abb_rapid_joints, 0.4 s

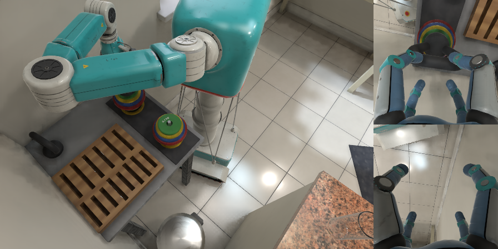R joints -15 53 -42 119 25 -69 106, 151 -333 668, 0 0 -100, 53 -85 0, 109, tips 0 -61 123, 61 0 123, 0 62 124, -61 0 123. L joints 84 66 -76 132 -85 82 -151, 332 205 1020, 0 0 -100, -58 81 0, 58, tips 0 36 123, 35 0 123, 0 -36 123, -35 0 123. Torso joints 490. Base. Camera -93 686 1670, 14 -45 -88, -94 -33 2
T_ROB_R: MoveAbsJ [-15.2,52.6,-42.5,118.7,24.6,-69.4,105.5], vmax, fine, tool0;
T_ROB_R: g_MoveTo 109.3;
T_ROB_R: Set_thumb [0.0,-61.1,123.3];
T_ROB_R: Set_index [61.1,0.0,123.3];
T_ROB_R: Set_middle [0.0,61.6,123.6];
T_ROB_R: Set_ring [-61.3,0.0,123.2];
T_ROB_L: MoveAbsJ [83.9,65.6,-75.9,132.1,-85.4,82.4,-150.8], vmax, fine, tool0;
T_ROB_L: g_MoveTo 58.4;
T_ROB_L: Set_thumb [0.0,36.0,122.6];
T_ROB_L: Set_index [35.4,0.0,122.9];
T_ROB_L: Set_middle [0.0,-35.8,123.3];
T_ROB_L: Set_ring [-35.4,0.0,123.1];
Set_torso [489.8];
Set_base [0.0,0.0,0.0];

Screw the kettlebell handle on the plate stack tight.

T_ROB_R: MoveAbsJ [-15.3,52.7,-42.4,119.0,24.7,-69.6,105.6], vmax, fine, tool0;
T_ROB_R: g_MoveTo 109.1;
T_ROB_R: Set_thumb [0.0,-61.0,123.4];
T_ROB_R: Set_index [61.0,0.0,123.3];
T_ROB_R: Set_middle [0.0,61.4,123.6];
T_ROB_R: Set_ring [-61.5,0.0,122.8];
T_ROB_L: MoveAbsJ [85.3,65.8,-77.3,132.2,-85.1,81.6,-102.2], vmax, fine, tool0;
T_ROB_L: Set_index [35.3,0.0,122.8];
T_ROB_L: Set_middle [0.0,-35.9,123.3];
T_ROB_L: Set_ring [-35.7,0.0,123.6];
Set_torso [488.4];
